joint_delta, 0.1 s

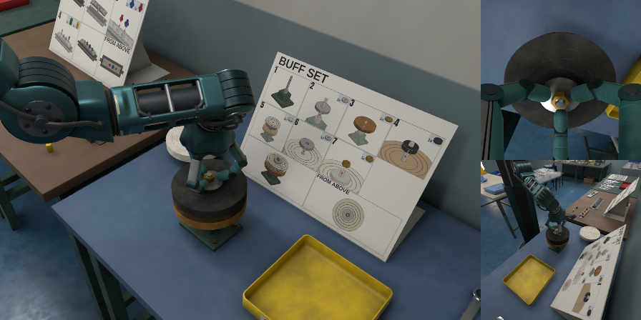R joints -1 34 53 38 -99 76, 540 76 140, 0 -1 -100, 30 -95 1, 29, tips 0 -23 136, 20 11 136, -20 11 136. Torso joints 843. Base. Camera 384 -525 726, 26 71 -65, 94 -33 2

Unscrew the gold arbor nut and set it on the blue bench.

R501413652504645770501t500500500i499500499m500500499 B500500500
